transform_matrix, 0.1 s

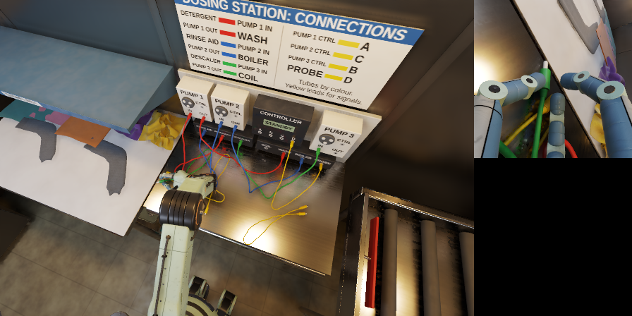R 454 363 925, -12 91 -39, 82 31 47, 20, tips 0 -18 147, 16 9 146, -11 13 146. Base. Camera 199 -141 1909, 44 20 -88, 38 -93 -2
matrix: -0.553 0.824 -0.123 0.454 0.266 0.314 0.912 0.363 0.790 0.471 -0.392 0.925; gripper: 0.020; thumb: 0.000 -0.018 0.147; index: 0.016 0.009 0.146; middle: -0.011 0.013 0.146
base: 0.000 0.000 0.000

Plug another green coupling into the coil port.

matrix: -0.547 0.827 -0.127 0.453 0.268 0.317 0.910 0.365 0.793 0.464 -0.395 0.921; gripper: 0.010; thumb: 0.000 -0.012 0.145; index: 0.009 0.005 0.143; middle: -0.009 0.005 0.144
